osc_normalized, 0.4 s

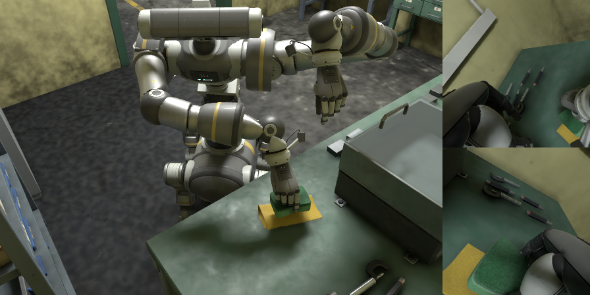R 637 301 915, -4 13 -99, 93 36 1, 30, tips 13 10 104, 12 67 106, 6 37 60, -8 34 53, -18 33 48. L 560 350 1142, 0 0 -100, -97 -26 0, 14, tips 12 -21 104, 13 -58 105, 5 -37 63, -8 -34 56, -18 -33 50. Camera 1323 264 1697, -74 -16 -66, -17 98 -4

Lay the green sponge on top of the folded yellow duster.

[-0.001, 0.001, -0.147, 0.000, 0.000, 0.000, 0.63, -0.003, -0.007, 0.003, -0.001, 0.006, 0.004, 0.000, 0.000, 0.000, 0.000, 0.000, 0.000, -0.002, 0.000, 0.006, 0.000, 0.000, 0.000, 0.000, 0.000, 0.000, 0.66, 0.000, 0.000, 0.000, 0.000, 0.000, 0.000, 0.000, 0.000, 0.000, 0.000, 0.000, 0.000, 0.000, 0.000, 0.000]
